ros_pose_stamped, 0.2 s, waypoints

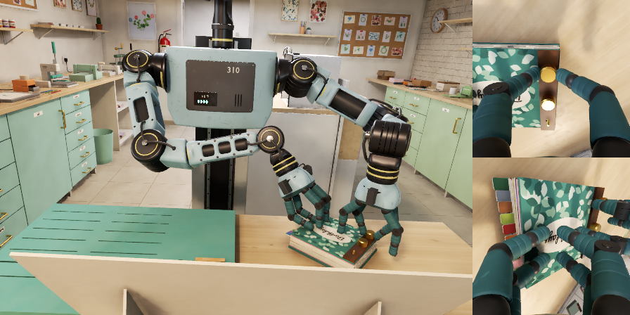R 395 248 53, 39 51 -77, 47 61 64, 7, tips 19 -9 129, 19 14 131, -19 14 131, -19 -9 129. L 452 350 57, 0 0 -100, 67 74 0, 14, tips 18 11 131, 19 -18 134, -19 -56 131, -19 56 131. Base. Camera 1062 40 441, -94 2 -33, 0 100 4
right_pose: {position: {x: 0.3950, y: 0.2479, z: 0.0533}, orientation: {x: 0.305, y: 0.890, z: 0.322, w: 0.109}}
right_gripper: {position: 0.0066}
right_thumb: {thumb_x: 0.0186, thumb_y: -0.0086, thumb_z: 0.1290}
right_index: {index_x: 0.0186, index_y: 0.0141, index_z: 0.1306}
right_middle: {middle_x: -0.0186, middle_y: 0.0143, middle_z: 0.1308}
right_ring: {ring_x: -0.0186, ring_y: -0.0089, ring_z: 0.1285}
left_pose: {position: {x: 0.4520, y: 0.3505, z: 0.0571}, orientation: {x: 0.358, y: 0.934, z: 0.001, w: 0.001}}
left_gripper: {position: 0.0137}
left_thumb: {thumb_x: 0.0181, thumb_y: 0.0115, thumb_z: 0.1311}
left_index: {index_x: 0.0186, index_y: -0.0185, index_z: 0.1338}
left_middle: {middle_x: -0.0186, middle_y: -0.0560, middle_z: 0.1307}
left_ring: {ring_x: -0.0186, ring_y: 0.0561, ring_z: 0.1310}
base: {forward: 0.0000, left: 0.0000, turn_left: 0.000}

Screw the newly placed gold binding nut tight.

right_pose: {position: {x: 0.3959, y: 0.2476, z: 0.0495}, orientation: {x: 0.305, y: 0.890, z: 0.321, w: 0.111}}
right_gripper: {position: 0.0125}
right_thumb: {thumb_x: 0.0186, thumb_y: -0.0146, thumb_z: 0.1313}
right_index: {index_x: 0.0186, index_y: 0.0136, index_z: 0.1307}
right_middle: {middle_x: -0.0186, middle_y: 0.0144, middle_z: 0.1308}
right_ring: {ring_x: -0.0186, ring_y: -0.0136, ring_z: 0.1304}
left_pose: {position: {x: 0.4495, y: 0.3473, z: 0.0572}, orientation: {x: 0.442, y: 0.897, z: 0.000, w: 0.001}}
left_gripper: {position: 0.0000}
left_thumb: {thumb_x: 0.0181, thumb_y: 0.0002, thumb_z: 0.1259}
left_index: {index_x: 0.0186, index_y: -0.0081, index_z: 0.1311}
left_middle: {middle_x: -0.0186, middle_y: -0.0565, middle_z: 0.1306}
left_ring: {ring_x: -0.0186, ring_y: 0.0563, ring_z: 0.1309}
base: {forward: 0.0001, left: 0.0001, turn_left: 0.000}
